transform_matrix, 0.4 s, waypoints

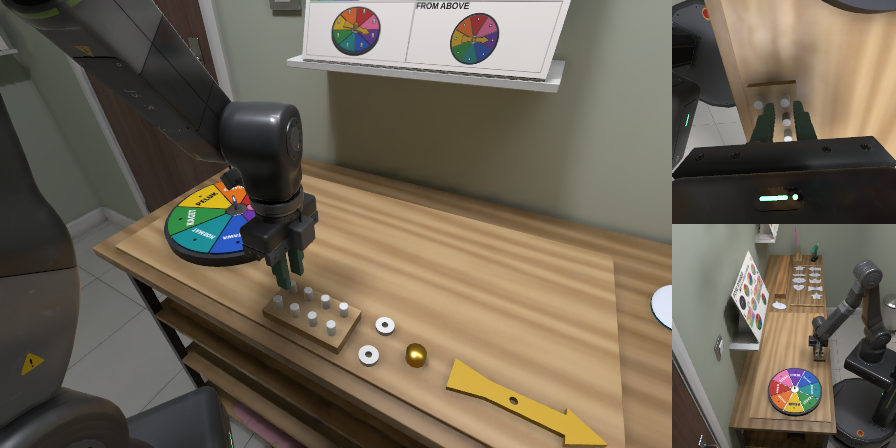R 312 218 69, 0 0 -100, 82 57 0, 23. Base. Camera 241 -153 444, 30 73 -61, 91 -41 -5
matrix: -0.573 0.819 -0.004 0.312 0.819 0.573 0.005 0.218 0.006 0.000 -1.000 0.069; gripper: 0.023
base: 0.000 0.000 0.000

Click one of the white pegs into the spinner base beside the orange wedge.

matrix: -0.571 0.821 -0.001 0.313 0.821 0.571 0.001 0.220 0.001 0.000 -1.000 0.044
